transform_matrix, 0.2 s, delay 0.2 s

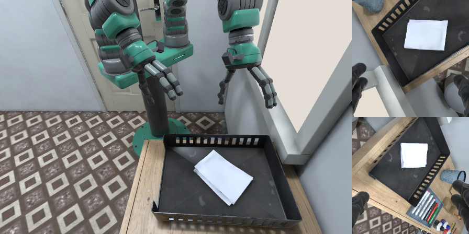R 634 -367 1036, 59 3 -81, 81 3 59, 120, tips 0 -69 145, 12 68 147, -12 68 147. L 785 -201 1008, 40 -26 -88, -92 -9 -39, 126, tips 0 72 146, 12 -71 146, -12 -71 147. Camera 963 -591 1326, -57 46 -68, 68 73 -7
right matrix: -0.040 0.807 0.590 0.634 0.999 0.031 0.026 -0.367 0.003 0.590 -0.807 1.036; gripper: 0.120; thumb: 0.000 -0.069 0.145; index: 0.012 0.068 0.147; middle: -0.012 0.068 0.147
left matrix: -0.021 -0.918 0.397 0.785 -0.963 -0.088 -0.255 -0.201 0.269 -0.388 -0.882 1.008; gripper: 0.126; thumb: 0.000 0.072 0.146; index: 0.012 -0.071 0.146; middle: -0.012 -0.071 0.147

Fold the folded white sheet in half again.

done
